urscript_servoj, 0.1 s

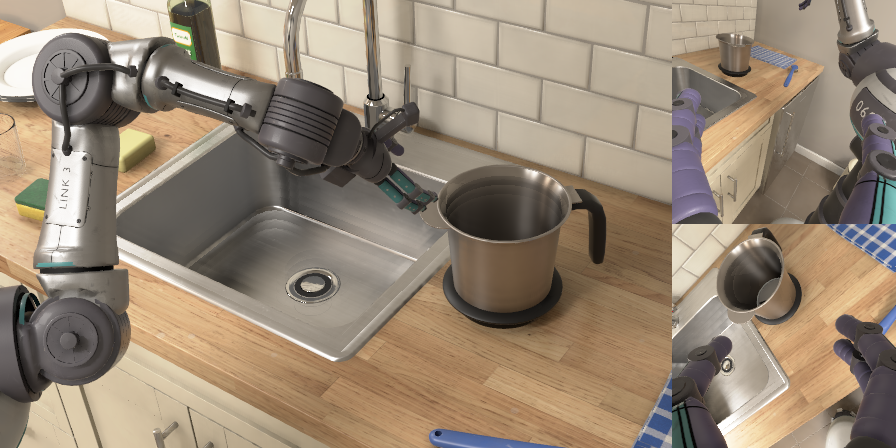R joints 143 6 -116 111 81 -71 37, 98 -523 351, 39 -61 -69, -92 -22 -33, 57, tips 0 -35 96, 8 33 97, -8 33 97. L joints 140 38 26 93 39 -82 -17, 313 91 323, -29 -95 -7, -95 28 11, 83, tips 0 50 96, 8 -49 97, -8 -49 97. Torso joints 404. Camera -745 -379 934, 80 -6 -60, -14 -99 -8
servoj([2.4984, 0.1010, -2.0300, 1.9403, 1.4151, -1.2358, 0.6416]) # right
rq_move(81) # right
set_thumb([0.000, -0.035, 0.096]) # right
set_index([0.008, 0.033, 0.097]) # right
set_middle([-0.008, 0.033, 0.097]) # right
servoj([2.4364, 0.6669, 0.4588, 1.6236, 0.6722, -1.4227, -0.3036]) # left
rq_move(0) # left
set_thumb([0.000, 0.050, 0.096]) # left
set_index([0.008, -0.049, 0.097]) # left
set_middle([-0.008, -0.049, 0.097]) # left
set_torso([0.404])

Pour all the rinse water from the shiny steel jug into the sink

servoj([2.3940, 0.1082, -1.9179, 2.0070, 1.5740, -1.1231, 0.7538]) # right
rq_move(123) # right
set_thumb([0.000, -0.030, 0.096]) # right
set_index([0.008, 0.022, 0.097]) # right
set_middle([-0.008, 0.022, 0.097]) # right
servoj([2.4345, 0.6671, 0.4587, 1.6243, 0.6716, -1.4221, -0.3061]) # left
set_torso([0.405])
